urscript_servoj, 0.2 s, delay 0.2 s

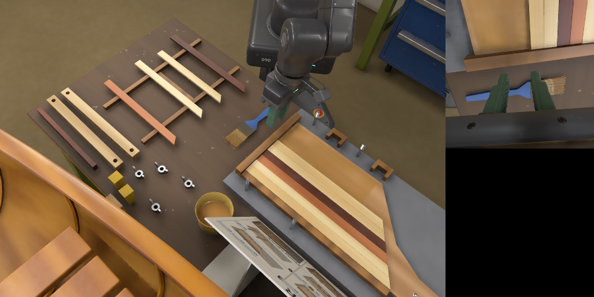R joints -7 28 111 -10 35 -39, 460 -36 71, 12 -8 -99, 80 -58 15, 28. Torso joints 447. Base. Camera 1040 -97 846, -52 -6 -85, -14 99 2
servoj([-0.1257, 0.4948, 1.9312, -0.1689, 0.6084, -0.6850])
rq_move(190)
set_torso([0.447])
set_base([0.000, 0.000, 0.0000])

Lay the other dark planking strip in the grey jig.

servoj([0.0972, 0.4121, 2.0464, -0.0777, 0.6087, -0.9808])
set_base([0.000, 0.000, -0.0001])
